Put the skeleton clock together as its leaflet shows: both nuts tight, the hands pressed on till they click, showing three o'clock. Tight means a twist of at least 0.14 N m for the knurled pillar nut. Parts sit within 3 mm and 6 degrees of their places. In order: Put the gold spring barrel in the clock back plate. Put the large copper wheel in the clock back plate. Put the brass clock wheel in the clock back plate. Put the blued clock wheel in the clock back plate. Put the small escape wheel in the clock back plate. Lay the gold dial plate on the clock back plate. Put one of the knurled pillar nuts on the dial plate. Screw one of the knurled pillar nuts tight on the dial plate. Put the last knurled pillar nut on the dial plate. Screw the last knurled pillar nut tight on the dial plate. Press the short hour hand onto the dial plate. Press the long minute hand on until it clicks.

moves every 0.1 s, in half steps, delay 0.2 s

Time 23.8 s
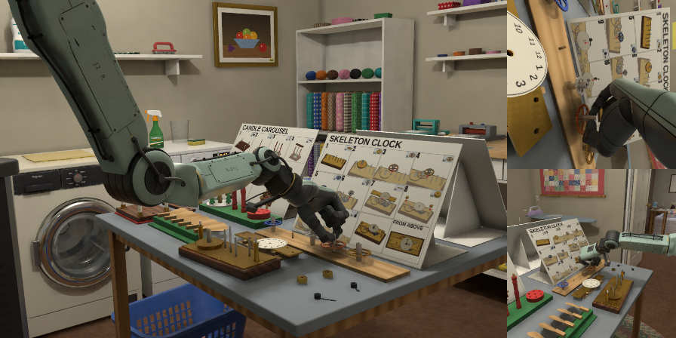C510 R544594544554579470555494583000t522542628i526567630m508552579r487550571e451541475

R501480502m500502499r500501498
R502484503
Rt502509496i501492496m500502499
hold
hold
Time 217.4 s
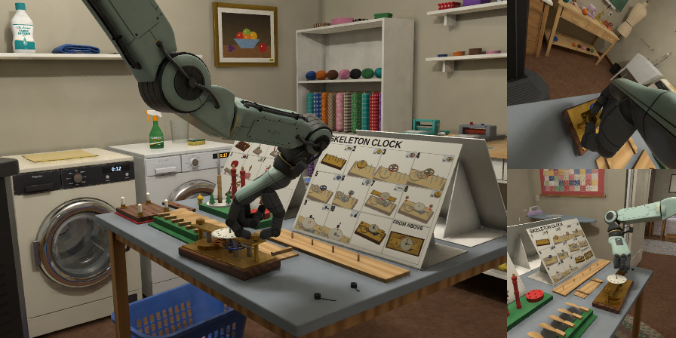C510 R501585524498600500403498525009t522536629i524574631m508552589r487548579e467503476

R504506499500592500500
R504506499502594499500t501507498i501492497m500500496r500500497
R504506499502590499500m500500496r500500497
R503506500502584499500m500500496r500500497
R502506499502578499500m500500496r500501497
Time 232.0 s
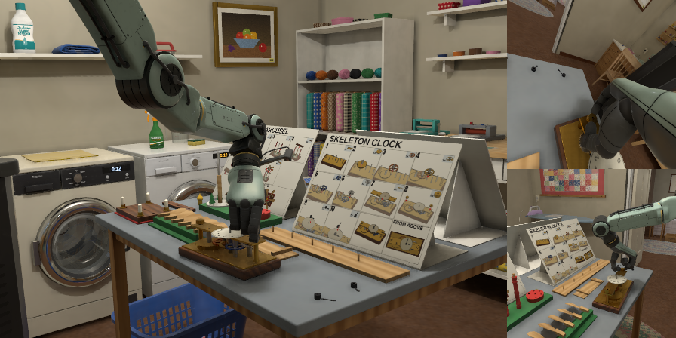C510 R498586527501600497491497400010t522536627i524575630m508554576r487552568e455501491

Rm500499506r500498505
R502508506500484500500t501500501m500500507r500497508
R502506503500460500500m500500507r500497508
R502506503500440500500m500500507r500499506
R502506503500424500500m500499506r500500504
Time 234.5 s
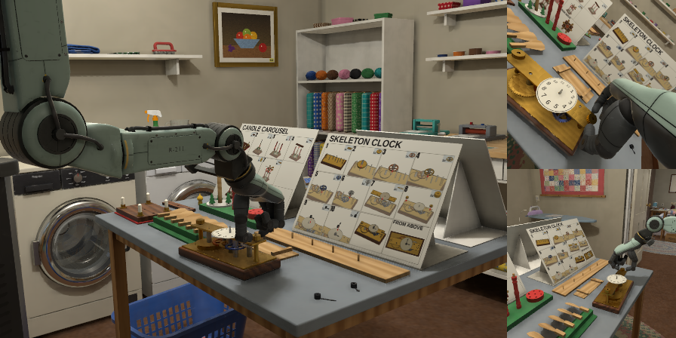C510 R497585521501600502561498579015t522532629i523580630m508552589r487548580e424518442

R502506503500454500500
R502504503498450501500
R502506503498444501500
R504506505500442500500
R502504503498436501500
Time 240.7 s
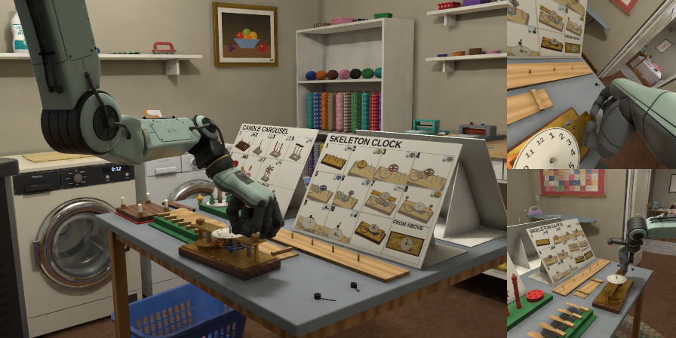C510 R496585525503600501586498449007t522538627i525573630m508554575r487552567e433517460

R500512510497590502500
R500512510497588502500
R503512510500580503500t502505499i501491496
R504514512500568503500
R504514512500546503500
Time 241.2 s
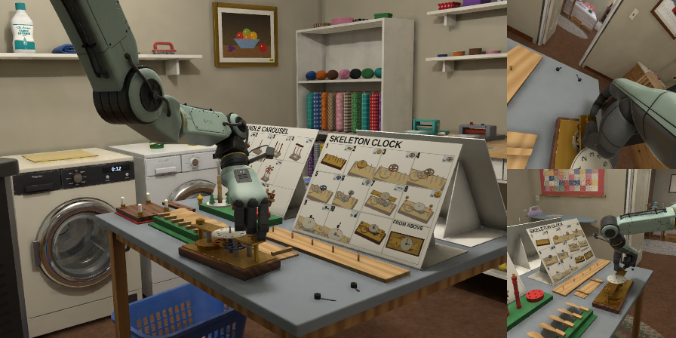C510 R498585527502600498519498402007t522538627i525573630m508554575r487552567e447507484

R503514510500522503500
hold
hold
R505514509498498501500t501504500i501493497
Rt500501500i500498499
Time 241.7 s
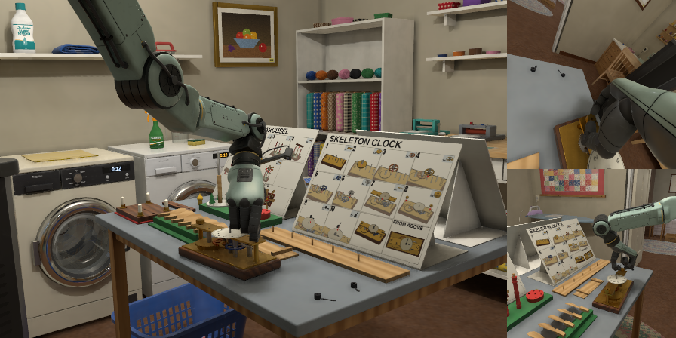C510 R498585527501600498490498401007t523538627i524573630m508554575r487552567e455501491

Rt500499500i500501500
hold
R505512509t500498500i500501500
Rt500498500i500501500
Rt500496500i500503500
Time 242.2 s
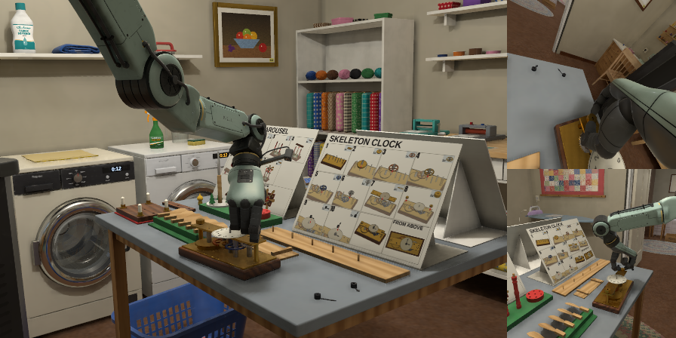C510 R499586527501600498491498400008t523537627i524575630m508554575r487552567e455501491

Ri500504500
hold
Rt500499501i499503500m500499503r500499503
R504508505500496500500i499501500m500499507r500499506
R502508503500476500500t500499501r500499506
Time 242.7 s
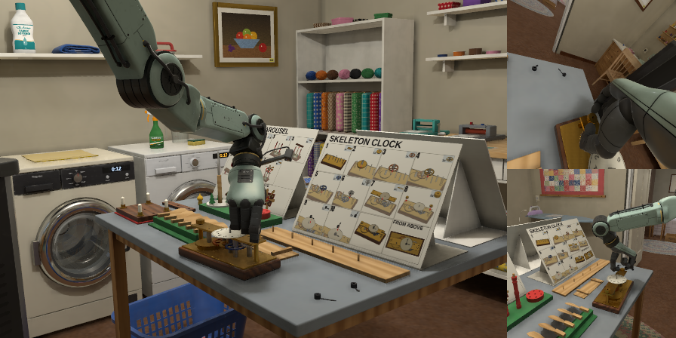C510 R499586528501600498491498400015t523533627i524580630m508554575r487552567e455501492

R502506503498452501500t500499501m500500507r500499507
R502506503500432500500m500500507r500499506
R502506503500420500500m500500506r500498505
R503506500499412498500m500500504
R503506500500410497500r500499502
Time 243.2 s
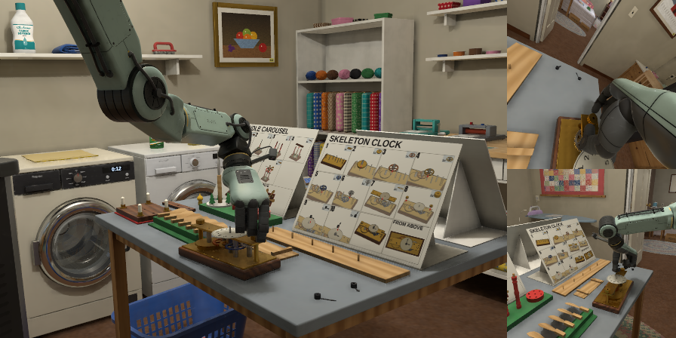C510 R497586527501600498532498405016t523532628i523580630m508553586r487550577e448506485

R503506500502412499500
R504506502502414499500m500500501
R504506502502418499500
R504504502502424499500
R504504502502430499500
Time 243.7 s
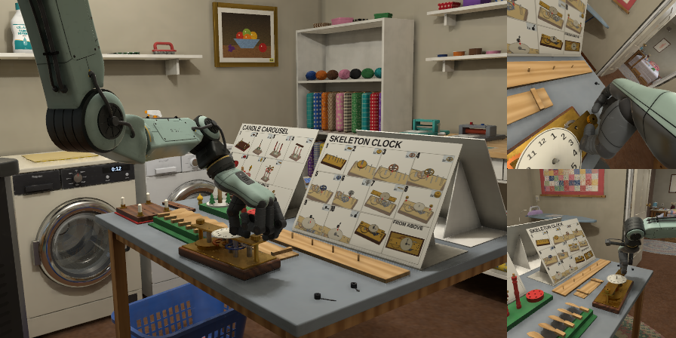C510 R496586525502600499592498462016t523532628i523580630m508553589r487549580e434516462

R504506502502434499500
R504506502502442499500
R502504503503450500500
R502504503503454500500
R502506503503454500500
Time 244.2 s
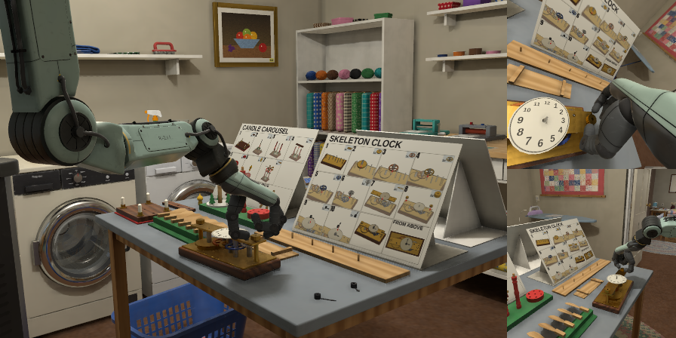C510 R496585523502600500597498523016t523532628i523580630m508553590r487549580e427518446

R502508503501454502500
R502506503500456500500
R502504503502458499500
R502504503501458502500
R502504503501456502500
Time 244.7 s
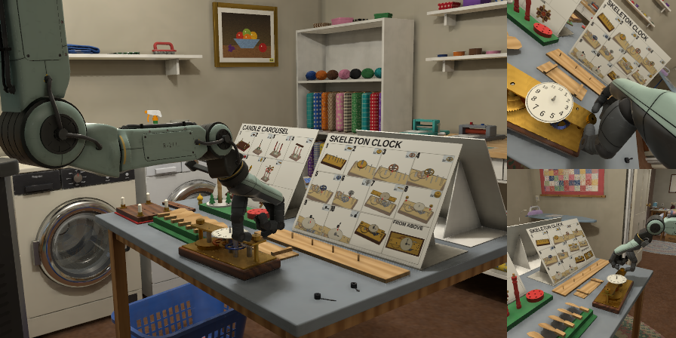C510 R496585522502600501578498563016t523532628i523580630m508553590r487549580e424518442

R502504503500456500500
R502506503500456500500
R502506503500454500500
R502506503500454500500
R502504503500448503500
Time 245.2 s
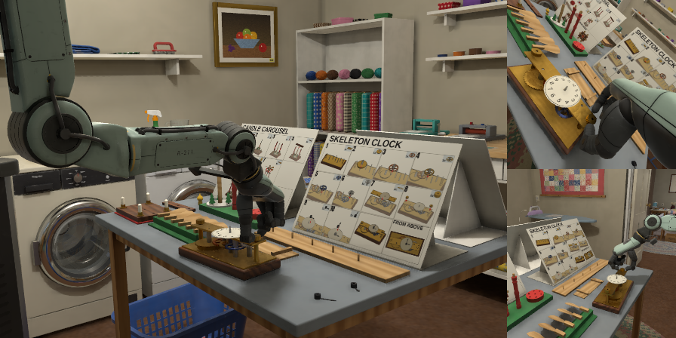C510 R498586521501600502544498590016t523532628i523580630m508553590r487549580e426518444

R502504503500442503500
R504506505498440501500
R502506503498434501500
R502506503498426501500
R502506503498420501500
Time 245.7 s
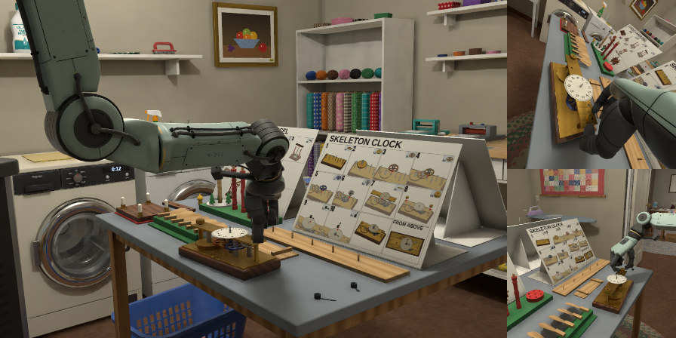C510 R499585521500600502492498600016t523532628i523580630m508553590r487549580e436517451

R502504503498412501500
R504504505497408502500
R504506505497406502500
R501506504497412502500
R501506504497434502500
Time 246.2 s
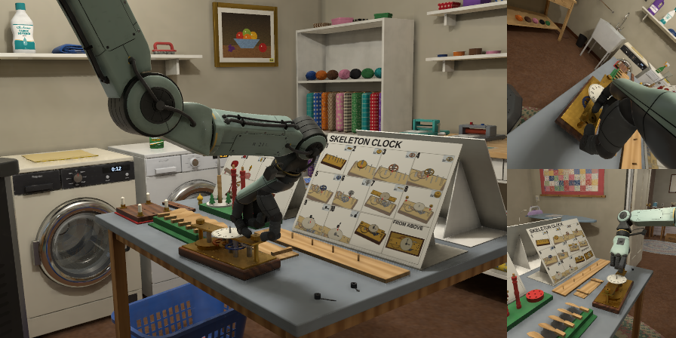C510 R501585522499600502421498561016t523532628i523580630m508553590r487549580e457510465

R504506505497460500500
R505506503497482500500
hold
R505508503
hold
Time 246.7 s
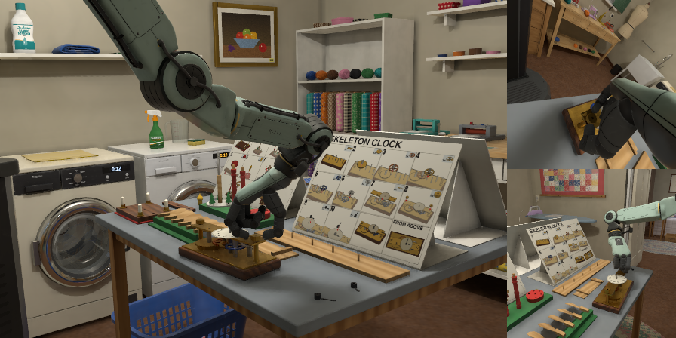C510 R502585524498600500402498521016t523532628i523580630m508553590r487549580e469502477

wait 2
R504506505t500504500i500496500
Rt500505500i501495500
R504506505
Ri501495500
Ri500495500
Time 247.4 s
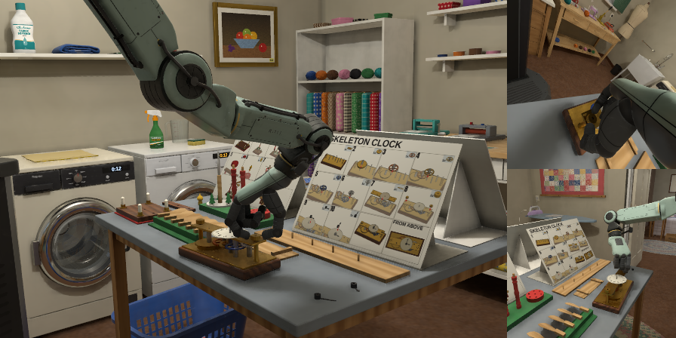C510 R502585523498600500402498521012t523535628i523577630m508553590r487549580e469502477

R504508505500502500500t500501500i499500500
R504506505500514500500t500499500i500499499
R507506505500532500500t500502498i501496497m500500497r500500497
R505508503500558500500t500505497i501492496m500499496r500500496
R506508501500582500500i501492497
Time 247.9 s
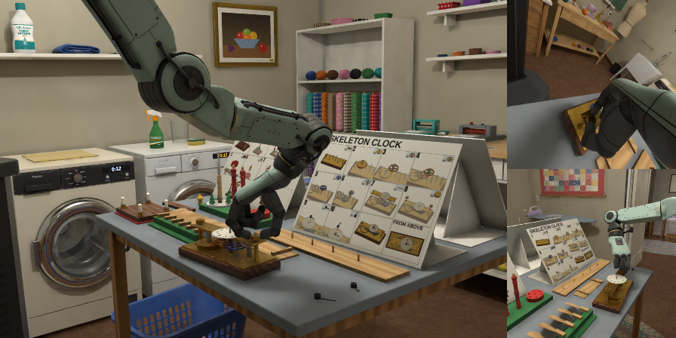C510 R501585523498600500403498526009t522537629i524575631m508553590r487549580e467503476

R506506501502592499500t501506498i501492498m500500496r500500496
R506506501502594499500m500500496
R504508499502590499500m500500496r500500497
R504508499502584499500m500500496r500501497
R503508500502578499500m500500496r500501497
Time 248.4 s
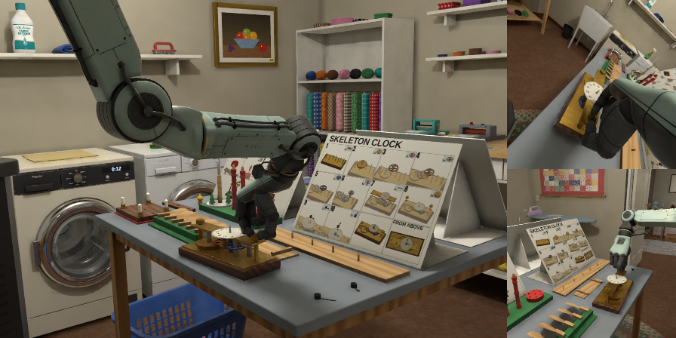C510 R500585522498600501447499585006t522538628i524573630m508553584r487549574e451513460

R503508500502568499500m500500496r500501497
R502508499500562500500m500500497r500501497
R500510500500560500500
R500510500502552499500m500501498r500501498
R500510500500546497500
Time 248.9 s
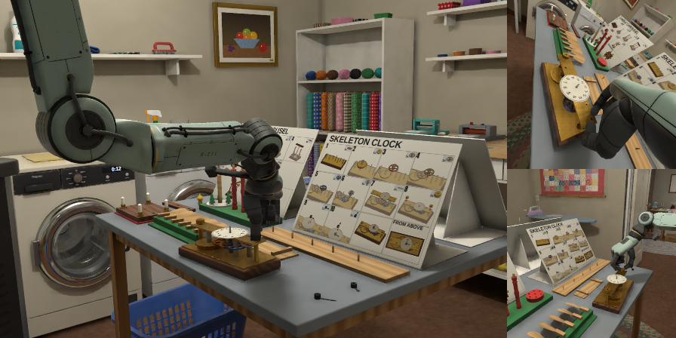C510 R499585521499600502516498599006t522538628i524572630m508552578r487550570e433518449

R500510500499544498500
R500510500500544500500
R500510500500544500500
R498510501497544500500
R498510501497544500500
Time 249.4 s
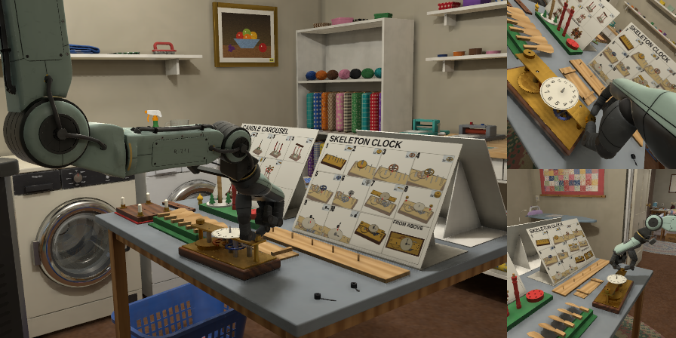C510 R497585521501600503559497581006t522538628i524572630m508553576r487551568e425518443

R498512501500544500500
R498512501500544500500
R500512503497546500500
R500510503497548500500
R500510503497548500500
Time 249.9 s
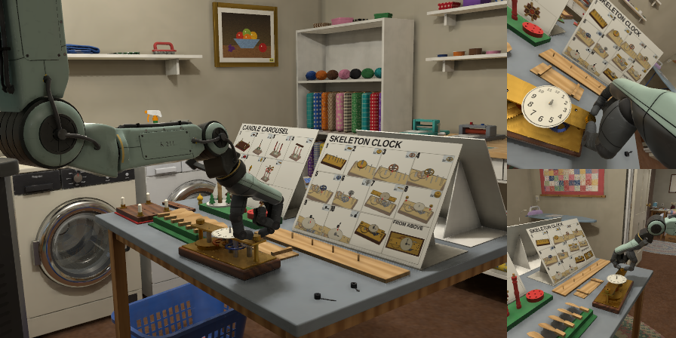C510 R496585522502600503587497549006t522538628i524572630m508553576r487551568e424518442

R500512503497548500500
R498512504498554501500
R498512504498562501500
R499512506498566501500
R499512506497572500500
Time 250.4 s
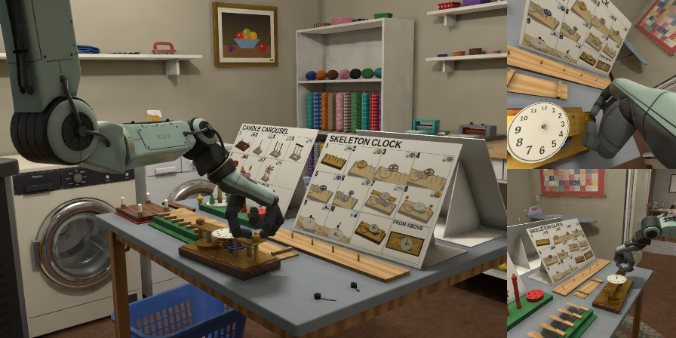C510 R496585523503600501600497502006t522538628i524573630m508553576r487551568e428518448

R498512507496580501500
R498512507497584502500
R499512508498588501500
R499512508498590501500
R500514510498588504500
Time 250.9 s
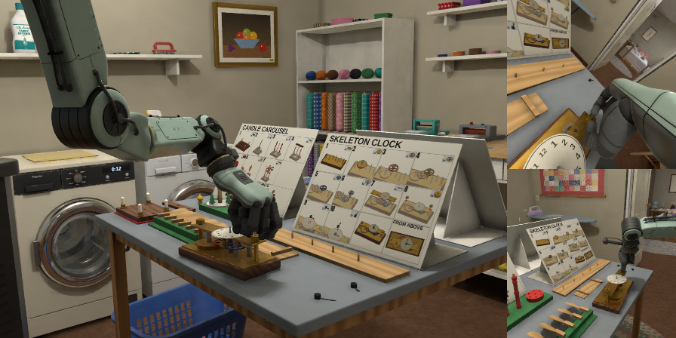C510 R496585526503600500576497435006t522538627i524573630m508553576r487551568e437515467

R502514512498584504500
R502514512497574502500
R503514513498558504500
R504514512500534503500
hold
